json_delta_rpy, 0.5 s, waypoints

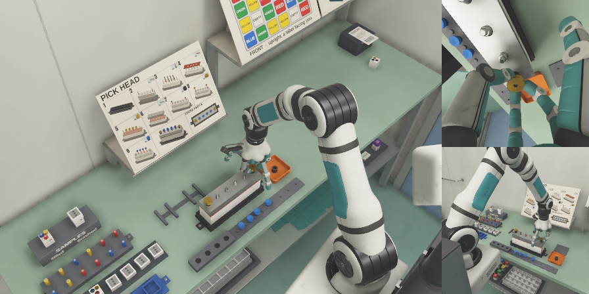R 531 -197 126, 0 1 -100, -1 -100 -1, 21, tips 0 -17 146, 89 -29 145, 12 15 146, -11 15 146, -89 -29 145. Camera -5 597 1409, 41 -48 -78, -76 -65 0

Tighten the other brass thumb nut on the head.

{"arm": {"position": {"x": 0.1, "y": -1.3, "z": 0.9}, "rotation": {"roll": -0.5, "pitch": 0.1, "yaw": -60.6}, "grip": 0.04, "thumb": {"thumb_x": 0.0, "thumb_y": 14.4, "thumb_z": -7.9}, "index": {"index_x": 0.1, "index_y": 0.0, "index_z": -0.1}, "middle": {"middle_x": -9.8, "middle_y": -7.1, "middle_z": -6.0}, "ring": {"ring_x": 7.2, "ring_y": -11.1, "ring_z": -6.8}, "little": {"little_x": -0.1, "little_y": 0.0, "little_z": -0.1}}}
